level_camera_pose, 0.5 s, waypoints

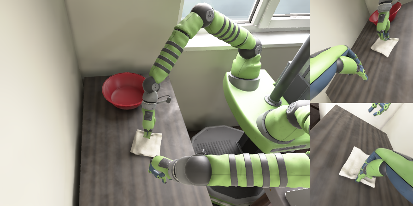R 35 877 609, 1 100 8, -15 8 -99, 0, tips 16 32 146, 16 47 142, 7 34 73. L 79 764 340, 0 100 0, 82 0 -58, 5, tips 17 -27 146, 15 -59 144, 6 -34 82. Camera 1703, 5 73 68, 100 -7 0
R509719402501600508485508401000t500500500i500500500m500500500 L520691335500600500582500442005t500500500i500500500m500500500

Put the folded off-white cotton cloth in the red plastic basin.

R509713401501600508486508401000t501516499i501489495m501500495 Lt499504499i499500500
